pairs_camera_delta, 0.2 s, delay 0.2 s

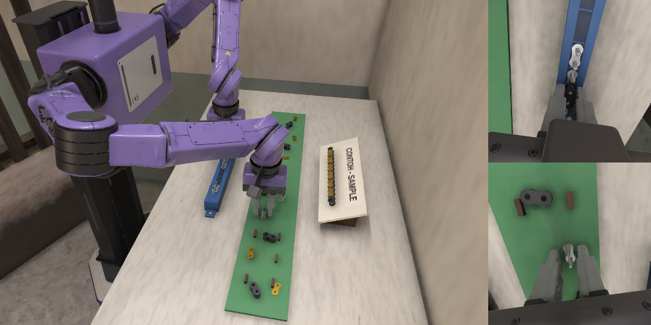R 47 111 848, 0 78 62, -99 -8 10, 22. L -47 -39 996, 0 78 63, -98 -11 14, 14. Base. Camera 643, 0 -78 -62

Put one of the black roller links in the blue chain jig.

R: position x=+0 y=+0 z=+0 | L: position x=+0 y=+5 z=+4 rotation rx=-0.1 ry=+0.0 rz=+0.0 grip=-5
